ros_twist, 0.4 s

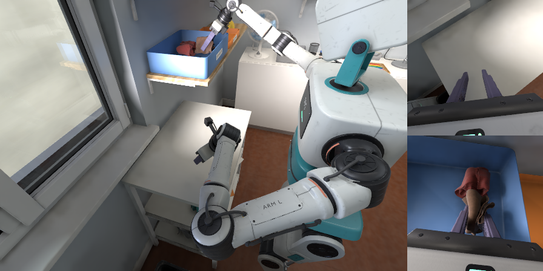R 647 -518 1175, 58 -3 -81, -5 -100 0, 33. L 471 46 909, 47 -25 -85, -46 -89 0, 40. Base. Camera 254 578 1545, 27 -70 -66, -94 -34 -2

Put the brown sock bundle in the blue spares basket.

right_twist: {linear: {x: 0.001, y: -0.002, z: 0.000}, angular: {x: 0.00, y: 0.00, z: 0.00}}
right_gripper: {position: 0.048}
left_twist: {linear: {x: 0.000, y: 0.000, z: 0.000}, angular: {x: 0.00, y: 0.00, z: 0.00}}
left_gripper: {position: 0.040}
cmd_vel: {linear: {x: 0.000, y: 0.000}, angular: {z: 0.000}}
